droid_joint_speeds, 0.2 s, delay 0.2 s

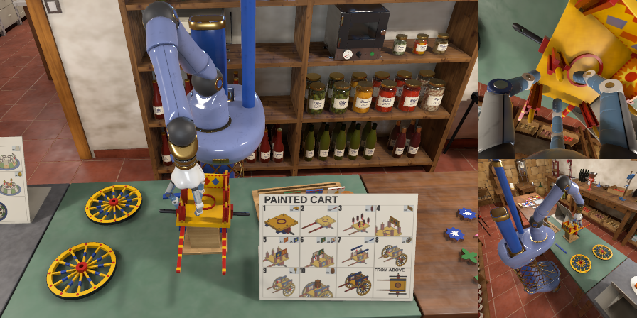R joints 34 33 36 110 -27 46 -73, 490 -41 187, 0 0 -100, 0 100 0, 58, tips 0 -39 147, 32 19 147, -31 18 146. Torso joints 596. Base. Camera 1283 94 937, -80 1 -60, 2 100 -2

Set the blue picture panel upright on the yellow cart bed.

[0.00, 0.00, 0.00, 0.00, 0.00, 0.00, 0.00, 0.70, 0.000, 0.020, 0.000, -0.014, -0.008, 0.000, 0.011, -0.006, 0.000, 0.000, 0.000, 0.000, 0.00]
